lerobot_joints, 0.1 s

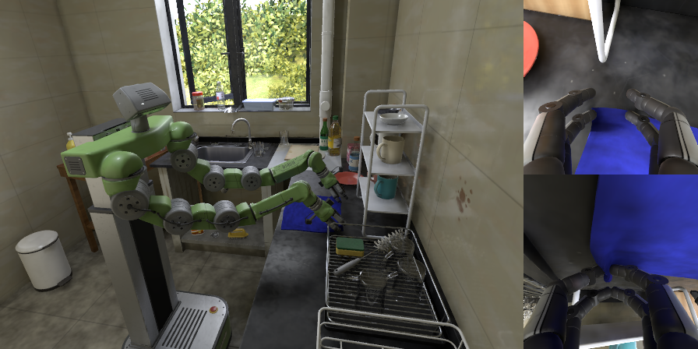R joints -30 53 12 40 152 72 81, 777 163 26, 66 23 -71, -34 94 -1, 3, tips 19 -13 142, 18 6 140, -18 6 140, -18 -6 140. L joints 19 45 26 38 160 88 -125, 785 421 27, 58 10 -81, 18 -98 0, 43, tips 19 30 146, 18 -30 147, -18 -29 147, -18 31 146. Torso joints 514. Camera 715 -945 739, -22 89 -40, 98 21 -5
{"right_j1.pos": -29.6, "right_j2.pos": 53.3, "right_j3.pos": 11.7, "right_j4.pos": 40.2, "right_j5.pos": 151.9, "right_j6.pos": 71.7, "right_j7.pos": 80.9, "right_grip.pos": 2, "right_thumb_x.pos": 18.5, "right_thumb_y.pos": -12.9, "right_thumb_z.pos": 142.2, "right_index_x.pos": 18.4, "right_index_y.pos": 6.1, "right_index_z.pos": 140.2, "right_middle_x.pos": -18.4, "right_middle_y.pos": 5.9, "right_middle_z.pos": 140.4, "right_ring_x.pos": -18.4, "right_ring_y.pos": -5.5, "right_ring_z.pos": 140.2, "left_j1.pos": 19.5, "left_j2.pos": 45.5, "left_j3.pos": 26.4, "left_j4.pos": 37.9, "left_j5.pos": 159.9, "left_j6.pos": 88.2, "left_j7.pos": -124.8, "left_grip.pos": 34, "left_thumb_x.pos": 18.8, "left_thumb_y.pos": 29.7, "left_thumb_z.pos": 146.3, "left_index_x.pos": 18.4, "left_index_y.pos": -29.5, "left_index_z.pos": 146.8, "left_middle_x.pos": -18.4, "left_middle_y.pos": -29.3, "left_middle_z.pos": 146.7, "left_ring_x.pos": -18.4, "left_ring_y.pos": 30.8, "left_ring_z.pos": 146.4, "t1.pos": 513.9}

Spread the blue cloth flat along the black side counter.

{"right_j1.pos": -29.7, "right_j2.pos": 53.2, "right_j3.pos": 11.8, "right_j4.pos": 40.4, "right_j5.pos": 151.8, "right_j6.pos": 71.9, "right_j7.pos": 80.8, "right_grip.pos": 1, "right_thumb_x.pos": 18.5, "right_thumb_y.pos": -12.9, "right_thumb_z.pos": 143.2, "right_index_x.pos": 18.4, "right_index_y.pos": 6.1, "right_index_z.pos": 142.2, "right_middle_x.pos": -18.4, "right_middle_y.pos": 5.9, "right_middle_z.pos": 142.4, "right_ring_x.pos": -18.4, "right_ring_y.pos": -5.5, "right_ring_z.pos": 142.2, "left_j1.pos": 19.9, "left_j2.pos": 46.6, "left_j3.pos": 25.5, "left_j4.pos": 37.0, "left_j5.pos": 160.5, "left_j6.pos": 87.3, "left_j7.pos": -124.9, "left_grip.pos": 34, "left_thumb_x.pos": 18.8, "left_thumb_y.pos": 29.8, "left_thumb_z.pos": 146.3, "left_index_x.pos": 18.4, "left_index_y.pos": -29.7, "left_index_z.pos": 146.7, "left_middle_x.pos": -18.4, "left_middle_y.pos": -29.8, "left_middle_z.pos": 147.0, "left_ring_x.pos": -18.4, "left_ring_y.pos": 29.7, "left_ring_z.pos": 146.4, "t1.pos": 513.9}
